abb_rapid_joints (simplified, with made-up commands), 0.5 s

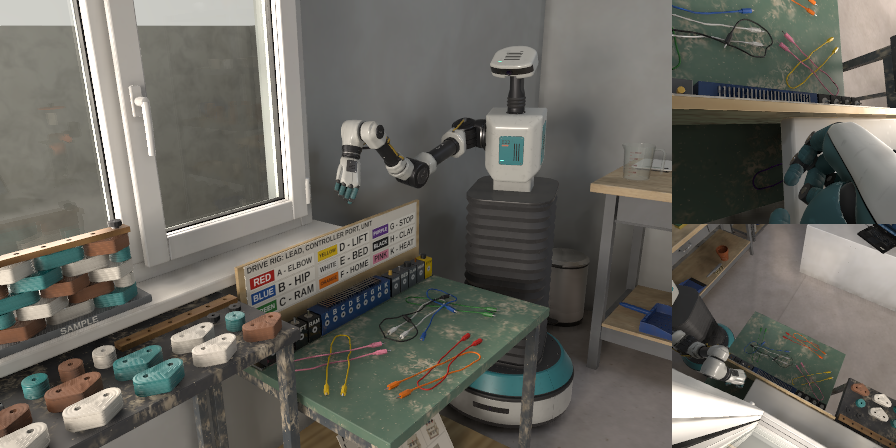R joints 72 21 64 14 -110 -46, 608 -436 313, -17 -37 -91, 83 45 -34, 11, tips 17 28 106, 17 65 108, 6 43 74, -10 40 66, -21 39 59. Torso joints 266. Base. Camera 2172 287 783, -86 -42 -30, -43 90 -4
MoveAbsJ [72.1,21.2,64.3,14.0,-110.3,-46.1], v10, fine, tool0;
g_MoveTo 11.1;
Set_thumb [17.2,28.3,106.3];
Set_index [17.4,65.5,108.0];
Set_middle [6.3,43.4,74.4];
Set_ring [-9.7,40.0,66.2];
Set_little [-20.9,39.1,59.2];
Set_torso [266.2];
Set_base [0.0,0.0,0.0];

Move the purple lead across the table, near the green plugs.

MoveAbsJ [55.8,25.5,72.9,20.3,-109.2,-38.1], v300, fine, tool0;
g_MoveTo 11.3;
Set_thumb [17.1,28.8,106.9];
Set_index [17.2,65.6,108.0];
Set_middle [6.8,43.4,73.9];
Set_ring [-9.8,39.7,66.3];
Set_little [-20.7,39.0,59.2];
